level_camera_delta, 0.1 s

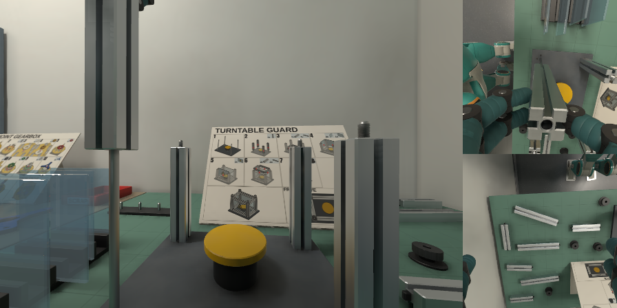R 451 -254 70, 0 100 0, -100 0 10, 126, tips 0 -75 146, 12 74 147, -12 74 147. L -112 -155 142, 2 100 1, 7 -1 100, 16, tips 0 18 144, 12 -15 145, -12 -16 145. Base. Head 6 0. Camera 175, 0 0 100, 100 0 0

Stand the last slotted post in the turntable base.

R500500500 L501505500500500500485t500477489i500516494m500517493 B500500500
